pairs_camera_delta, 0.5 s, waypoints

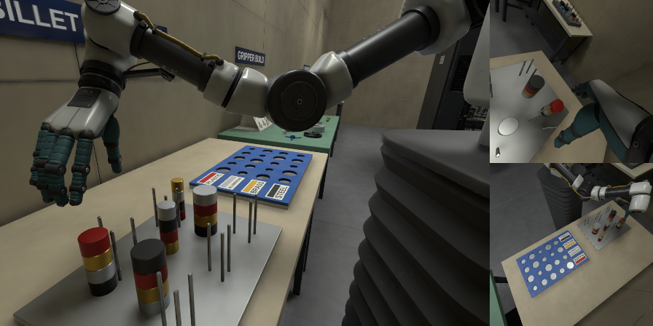R -228 26 380, -9 94 32, -2 32 -95, 96, tips 15 -12 123, 21 106 124, 4 106 125, -13 107 122, -28 104 102. Base. Camera 339, 3 -94 -34

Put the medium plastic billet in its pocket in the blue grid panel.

position x=+0 y=+0 z=-45 rotation rx=+1.0 ry=+2.5 rz=-2.7 thumb thumb_x=+0 thumb_y=+0 thumb_z=+0 index index_x=+0 index_y=+0 index_z=+0 ring ring_x=+0 ring_y=+0 ring_z=+0 | base forward=+0 left=+0 turn_left=+0.0
